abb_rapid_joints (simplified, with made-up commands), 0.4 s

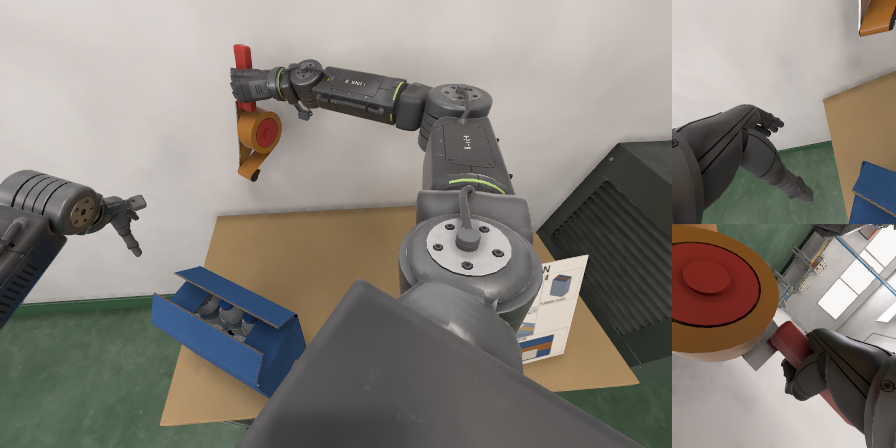R joints 77 76 -79 81 -27 12 24, 665 -485 510, 92 -37 -11, 37 93 -6, 0, tips 1 41 93, 17 32 74, 5 28 66, -7 23 67, -17 28 73. L joints 75 2 -74 69 46 -70 42, 612 -109 370, 0 0 -100, -91 41 0, 81, tips 12 11 103, 17 -88 104, 3 -90 105, -10 -90 102, -24 -87 86. Torso joints 865. Base. Head -55 50. Camera 100 -67 791, 36 -53 -77, -82 -57 0
T_ROB_R: MoveAbsJ [76.6,75.8,-79.0,80.7,-26.7,11.5,23.6], v10, fine, tool0;
T_ROB_R: g_MoveTo 0.0;
T_ROB_R: Set_thumb [1.1,41.3,92.9];
T_ROB_R: Set_index [16.8,31.6,74.5];
T_ROB_R: Set_middle [4.9,28.5,66.2];
T_ROB_R: Set_ring [-7.0,22.7,66.9];
T_ROB_R: Set_little [-16.5,28.4,73.3];
T_ROB_L: MoveAbsJ [75.2,1.6,-73.8,68.5,46.4,-70.0,41.6], v10, fine, tool0;
T_ROB_L: g_MoveTo 80.6;
T_ROB_L: Set_thumb [12.4,10.8,103.0];
T_ROB_L: Set_index [17.5,-88.5,104.4];
T_ROB_L: Set_middle [3.4,-89.8,105.1];
T_ROB_L: Set_ring [-10.2,-90.0,102.3];
T_ROB_L: Set_little [-23.7,-87.0,86.3];
Set_torso [865.5];
Set_base [0.0,0.0,0.0];
Set_head [-55.2,49.9];

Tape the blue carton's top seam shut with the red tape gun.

T_ROB_R: MoveAbsJ [78.0,75.9,-80.6,81.1,-27.8,11.2,25.1], v50, fine, tool0;
T_ROB_R: Set_thumb [7.1,65.2,78.6];
T_ROB_R: Set_index [15.3,25.4,67.6];
T_ROB_R: Set_middle [4.4,24.9,63.2];
T_ROB_R: Set_ring [-6.2,21.2,63.4];
T_ROB_R: Set_little [-13.0,24.3,66.8];
T_ROB_L: MoveAbsJ [75.1,2.1,-73.7,69.2,46.4,-70.1,41.7], v10, fine, tool0;
T_ROB_L: Set_thumb [12.6,10.2,102.9];
T_ROB_L: Set_index [17.5,-89.3,104.5];
T_ROB_L: Set_middle [3.4,-90.0,105.1];
T_ROB_L: Set_ring [-10.2,-89.9,102.3];
T_ROB_L: Set_little [-23.9,-88.0,85.3];
Set_base [2.0,25.8,-2.4];
